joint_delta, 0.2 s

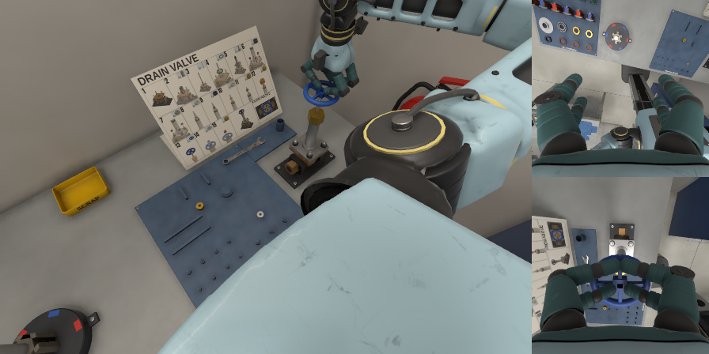R joints 65 119 -68 121 -89 85 14, 278 -531 283, -1 -16 -99, -99 17 -2, 0, tips 19 -7 109, 19 6 108, -19 12 109, -19 -13 109. L joints 157 42 -121 86 -44 112 -50, 394 239 580, 0 0 -100, 0 -100 0, 100, tips 19 58 131, 19 -58 131, -19 -58 131, -19 58 131. Torso joints 840. Base. Head -52 58. Camera 94 -56 668, 33 -42 -85, -79 -61 0

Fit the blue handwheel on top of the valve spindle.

R497500492502495489503500t500501499i500498499m500497498r500502498 L500500500500500500500499t500500500i500500500m500500500r500500500 B500500500
